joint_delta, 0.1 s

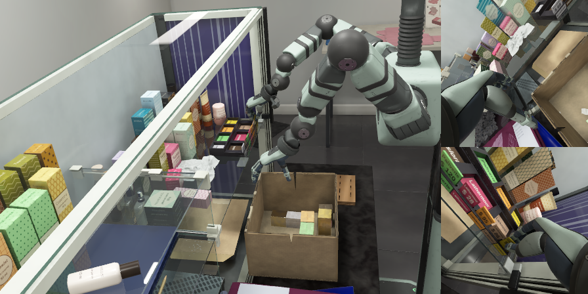R joints 118 37 51 104 54 27 -30, 579 -237 348, 10 -19 -98, 100 -1 10, 0, tips 12 33 104, 17 44 105, 3 46 105, -11 41 102. L joints 152 27 14 138 26 22 -9, 436 224 368, 1 1 -100, -100 -1 -1, 81, tips 13 10 103, 18 -89 104, 3 -89 105, -11 -90 102. Torso joints 825. Base. Camera 221 1354 1093, 27 -84 -46, -96 -25 -11

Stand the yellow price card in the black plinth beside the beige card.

R499511502499488492492500t501508497i500496498m500498499r500501500 L500499500500500500501500 B500500500
